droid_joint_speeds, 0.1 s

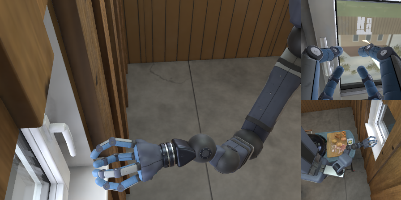R joints -67 40 100 51 -36 -83, 442 487 1315, 88 47 0, -34 64 69, 45, tips 0 -32 147, 30 0 147, 0 30 147, -31 -1 147. Torso joints 548. Base. Camera 206 819 2055, 19 -59 -78, -96 -28 -2

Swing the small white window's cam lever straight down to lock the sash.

[-0.17, -0.22, 0.58, 0.21, -0.25, -0.30, 0.66, 0.000, 0.000, 0.000, 0.000, 0.000, 0.000, 0.000, 0.000, 0.000, 0.000, 0.000, 0.000, 0.000, 0.000, 0.000, 0.00]
